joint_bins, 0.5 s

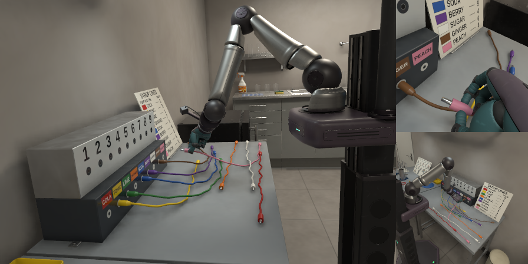R joints 38 52 32 118 58 -53 0, 518 -164 84, 41 5 -91, 13 -99 1, 2, tips 18 35 106, 18 59 107, 6 45 62, -10 42 56, -22 42 51. Torso joints 805. Base. Camera 397 965 416, 7 -97 -21, -100 -5 -7

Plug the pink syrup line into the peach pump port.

119 162 122 66 160 121 114 0 128 128 128 128 128 128 128 128 128 128 128 128 128 128 128 128 128 128 128
